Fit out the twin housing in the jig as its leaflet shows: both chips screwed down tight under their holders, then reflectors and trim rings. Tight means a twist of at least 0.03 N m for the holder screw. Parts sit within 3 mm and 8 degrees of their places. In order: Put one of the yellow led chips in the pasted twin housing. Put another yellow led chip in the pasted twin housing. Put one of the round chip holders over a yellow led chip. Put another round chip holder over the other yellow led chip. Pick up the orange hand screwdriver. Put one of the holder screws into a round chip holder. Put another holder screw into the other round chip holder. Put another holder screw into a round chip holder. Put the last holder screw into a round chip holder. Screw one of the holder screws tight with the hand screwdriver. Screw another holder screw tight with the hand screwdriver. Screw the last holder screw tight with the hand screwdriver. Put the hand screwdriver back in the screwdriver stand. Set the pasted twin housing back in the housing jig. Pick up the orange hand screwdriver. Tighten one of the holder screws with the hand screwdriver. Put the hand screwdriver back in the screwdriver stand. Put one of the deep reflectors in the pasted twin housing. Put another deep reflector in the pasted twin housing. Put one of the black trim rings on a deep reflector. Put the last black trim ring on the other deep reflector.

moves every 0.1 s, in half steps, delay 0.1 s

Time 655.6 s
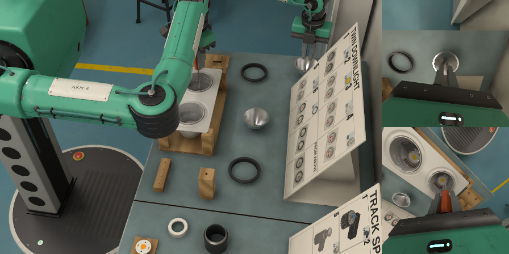C548 R493736522499600499429500571025e471689433 L577753545500600500594500465009e496698590

R498498499500414500500
R496498499501412498500
R496498499501412498500
R498498499500414500500
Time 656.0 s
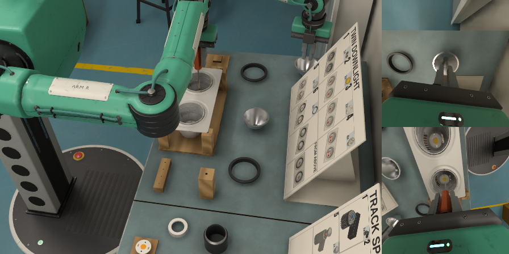C548 R493736522500600499401500514025e471689433 L578753545500600500594500465009e496698590

R499498497500414500500
R498498499500418500500
R498498499500448500500
hold
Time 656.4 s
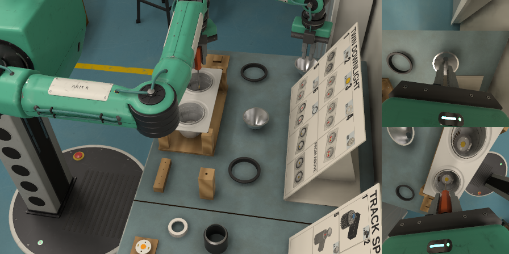C548 R493736522501600499411500454025e471688433 L578753545500600500594500465009e496698590

hold
hold
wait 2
R496500499
R498502499
